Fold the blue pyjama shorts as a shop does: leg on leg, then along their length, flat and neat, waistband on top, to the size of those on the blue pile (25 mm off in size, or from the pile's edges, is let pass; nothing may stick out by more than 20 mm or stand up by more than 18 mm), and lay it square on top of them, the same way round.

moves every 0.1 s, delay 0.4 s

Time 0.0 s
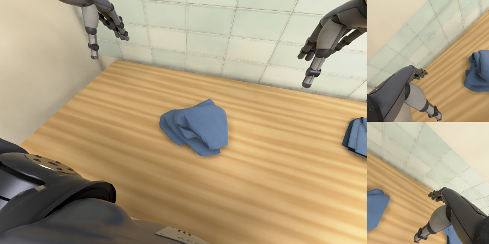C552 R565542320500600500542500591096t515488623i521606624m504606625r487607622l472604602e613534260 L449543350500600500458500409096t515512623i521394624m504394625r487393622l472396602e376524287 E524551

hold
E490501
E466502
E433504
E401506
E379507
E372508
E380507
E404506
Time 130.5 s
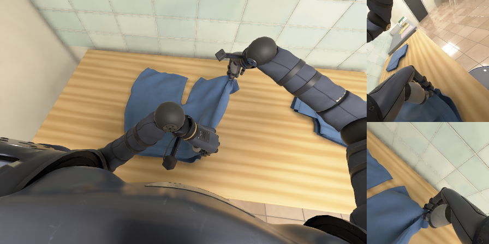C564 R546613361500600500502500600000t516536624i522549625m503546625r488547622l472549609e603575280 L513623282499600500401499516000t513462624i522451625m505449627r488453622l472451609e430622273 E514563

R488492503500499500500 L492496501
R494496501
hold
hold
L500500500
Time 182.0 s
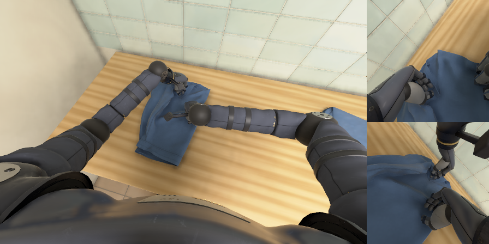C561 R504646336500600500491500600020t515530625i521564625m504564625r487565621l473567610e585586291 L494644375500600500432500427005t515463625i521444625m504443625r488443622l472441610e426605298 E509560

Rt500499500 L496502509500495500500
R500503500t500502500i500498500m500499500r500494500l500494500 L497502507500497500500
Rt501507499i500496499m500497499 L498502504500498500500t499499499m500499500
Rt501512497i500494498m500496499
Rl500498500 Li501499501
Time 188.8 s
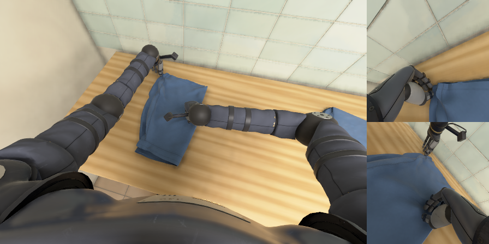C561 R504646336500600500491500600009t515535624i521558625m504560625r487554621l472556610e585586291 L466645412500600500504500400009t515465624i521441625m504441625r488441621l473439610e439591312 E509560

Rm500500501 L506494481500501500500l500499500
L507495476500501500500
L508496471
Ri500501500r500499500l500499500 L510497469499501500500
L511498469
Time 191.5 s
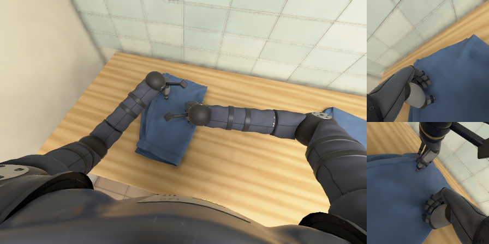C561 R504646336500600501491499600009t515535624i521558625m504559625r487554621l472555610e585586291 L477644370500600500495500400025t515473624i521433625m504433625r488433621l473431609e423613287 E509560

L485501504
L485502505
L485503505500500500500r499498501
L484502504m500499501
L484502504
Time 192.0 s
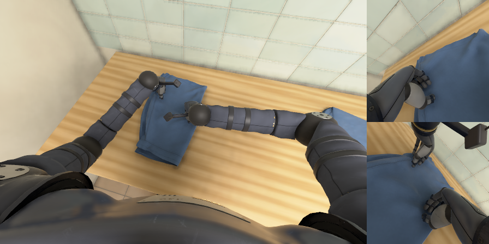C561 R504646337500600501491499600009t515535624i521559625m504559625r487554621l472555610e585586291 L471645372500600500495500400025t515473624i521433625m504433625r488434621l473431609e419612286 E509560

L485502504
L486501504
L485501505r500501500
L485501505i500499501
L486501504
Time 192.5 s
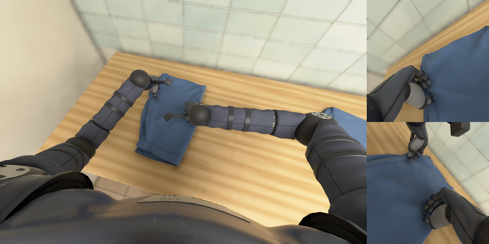C561 R504646337500600501491499600009t515535624i521559625m504559625r487554621l472555610e585586291 L462645375500600500495500400024t515473624i521433625m504434625r487432622l473431609e414611286 E509560

L490501503
L493501502
L496501502
R501505499
hold
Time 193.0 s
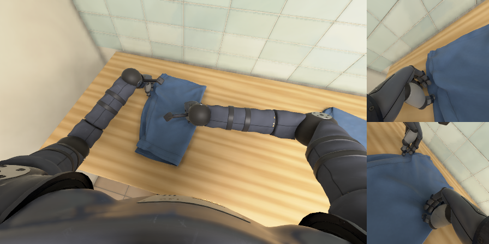C561 R504646336500600501491499600009t515535624i521559625m504559625r487554621l472555610e585586291 L454645377500600500495500400025t515473624i521433626m504433626r487433622l473431609e410609285 E509560

R501504499
hold
L500498499500501500500
L499492497500503500500
L498487494500506500500
L498482490500510500500
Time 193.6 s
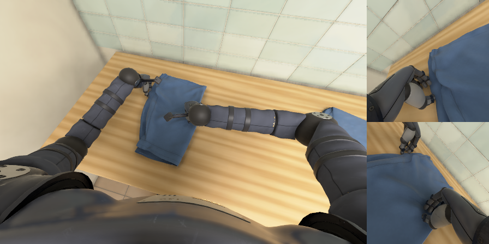C561 R504646337500600501491499600009t515535624i521559625m504559625r487553621l472555610e585586291 L452646377500600500495500400025t515473624i521433626m504433626r487433622l473431609e409609285 E509560

L499479486500512500500
L501484483500512499500
L504491481500512500500
L508494479500512500500
L512495476499512500500
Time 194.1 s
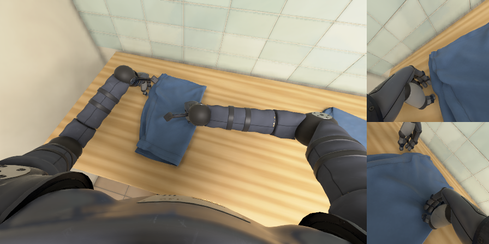C561 R504646337500600501491499600009t515534624i521558625m504559625r487553621l472555610e585586291 L451640374500600500486500401025t515473624i521433626m504433626r487433622l473431609e405607284 E509560

L516496475499512500500
L517497474499511500500
L517498474500511500500
L516500475500512500500
L515505475499513499500
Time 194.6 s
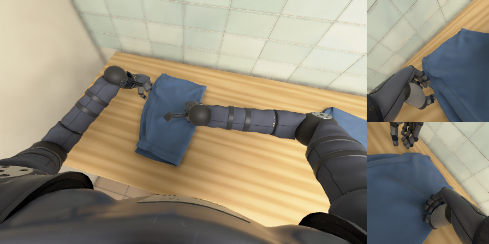C561 R504646337500600501491499600009t515534624i521558625m504559625r487553621l472555610e585586291 L455634363500600501463501407025t515473624i521433626m504433626r487433622l473431609e397604279 E509560

L514510477499514499500
L510516483500512500500
L505520491500509500500
L502520497
L501516500
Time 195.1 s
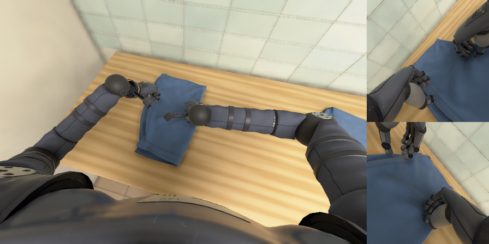C561 R504646337500600501491499600009t515534624i521559625m504559625r487553621l472555610e585586291 L464634349500600500443500418025t515473624i521433626m504433626r487433622l473431609e393604275 E509560

L500508500
L500502500
hold
hold
L499500500
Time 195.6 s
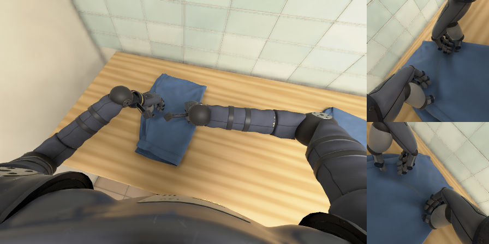C561 R504646337500600501491499600009t515534624i521558625m504559625r487553621l472555610e585586291 L467643343500600500432500426025t515473624i521433626m504433626r487433622l473431609e393605271 E509560

L496501500
L493502500
L489502499
L486502499
L485502499
L484502498
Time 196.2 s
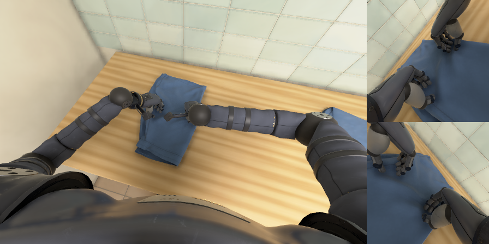C561 R504646337500600501491499600009t515534624i521558625m504559625r487553621l472555610e585586291 L465644343500600500432500426025t515473624i521433626m504433626r487433622l473431609e392605271 E509560

L484502498
L485502498
L484502499
L484502499
L483502499t499502500i500501499
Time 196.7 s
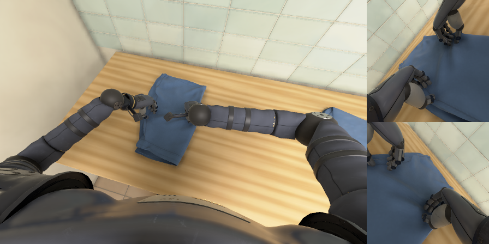C561 R504646337500600501491499600009t515534624i521558625m504559625r487553621l472555610e585586291 L457645342500600500432501426024t515472624i521433626m504433626r487433622l473431609e387601268 E509560

L483503498499500501500m499502499
L483503499
L484502499m499503499
L488501499m500501500
L492500499i499500500m501500500
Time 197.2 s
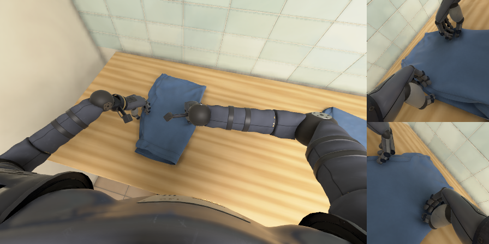C561 R504646337500600501491499600009t516535624i521559625m504559625r487553621l472555610e585586291 L449645342500600501432501427026t515473624i521433625m505431626r487433622l473431609e381596264 E509560

hold
Lm500499500
hold
Li501500500
L500499500
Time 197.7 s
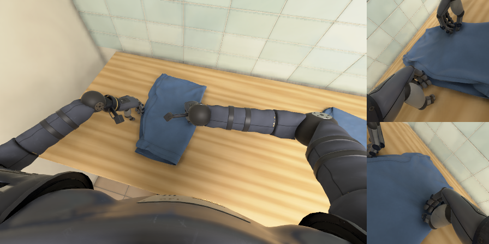C561 R504646337500600501491499600009t515535624i521559625m504559625r487553621l472555610e585586291 L442646341500600500432500426025t515474624i521433625m504434625r487433622l473431609e376592262 E509560

L499493498
L499486496
L500481492
L500479489500501500500
L502483487
L505490485
L511494483
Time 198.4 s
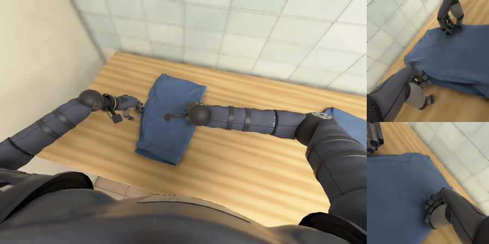C561 R504646337500600501491499600009t515535624i521559625m504558625r487553621l472555610e585586291 L442643340500600500432500426025t515474624i521433625m504433625r487433622l473431609e375589261 E509560

L516495480
R501503499 L519496478
L521497477
L520499477
L519500478
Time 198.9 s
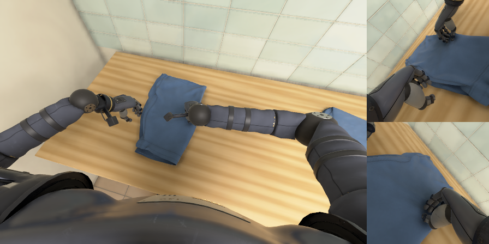C561 R504646337500600501491499600009t515535624i521559625m504558625r487553621l472555610e585586291 L444635333500600500432500427025t515474624i521433625m504433625r487433622l473431609e371584259 E509560

L518504479
L516510480
R501504499 L511516485
L506520491
L503519497
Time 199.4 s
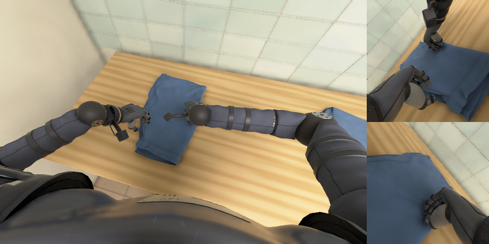C561 R504646336500600501491499600009t515535624i521559625m504559625r487553621l472555610e585586291 L455634319500600500432500427025t515474624i521433625m504433625r487433622l473431609e373589255 E509560

L501514500
L500508500
hold
Lt500497500r500505500l500505500
Lt501492499i499503500m500502500
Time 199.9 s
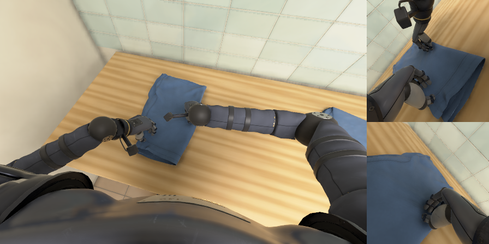C561 R504646337500600501491499600009t515535624i521559625m504559625r487553621l472555610e585586291 L460642312500600500432500427025t515474624i521433625m504433625r487433622l473431609e377595251 E509560

L500500501t501488497i499505499m500503499
L500501501t501491498l500503500
L500503500t500497500m500502500r500502500
L500503499t500503501i500499500l500502500
L499502498t499504501r500502500l500502500
